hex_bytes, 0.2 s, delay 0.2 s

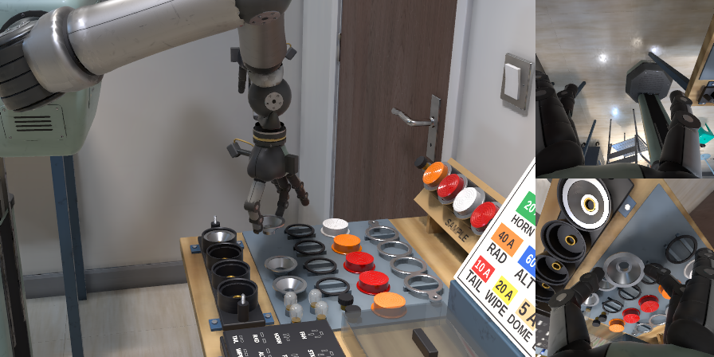R 6 563 1226, 0 100 0, 55 0 84, 54, tips 0 -38 145, 23 94 136, 0 34 146, -23 94 136. L -28 451 1605, 0 100 0, 11 0 -99, 126, tips 0 76 145, 23 -100 131, 0 -74 147, -23 -100 131. Base. Camera 646, 0 37 93, 100 -1 0

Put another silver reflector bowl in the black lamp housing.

8CE61F808800800800AFA800800800800800800800800800800800800800800800800800800000800800800800800800800800800800800800800800800
